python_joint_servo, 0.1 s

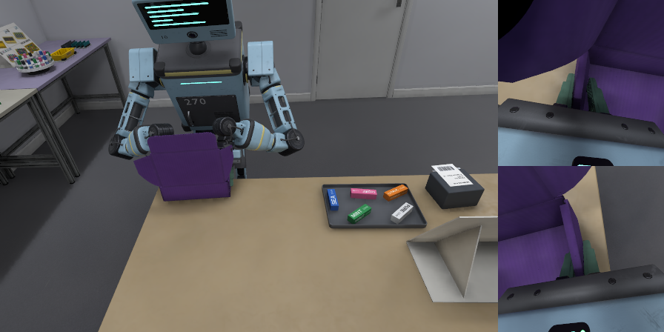R joints 63 24 -47 121 22 -106 52, 498 -123 23, 49 2 -87, 5 -100 1, 10. L joints 65 22 -49 122 21 -109 57, 492 112 36, 50 1 -87, 1 -100 0, 23. Torso joints 394. Base. Camera 1389 281 782, -80 -7 -60, -4 100 -6
right.servo_j([1.105, 0.416, -0.821, 2.113, 0.389, -1.844, 0.911])
right.gripper.move(0.010)
left.servo_j([1.139, 0.379, -0.851, 2.129, 0.368, -1.911, 0.999])
left.gripper.move(0.023)
torso.move(0.394)
base.move(0.000, 0.000, 0.000)

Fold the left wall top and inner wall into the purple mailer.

right.servo_j([1.110, 0.407, -0.842, 2.100, 0.357, -1.858, 0.925])
right.gripper.move(0.000)
left.servo_j([1.138, 0.380, -0.852, 2.137, 0.371, -1.914, 0.995])
left.gripper.move(0.013)
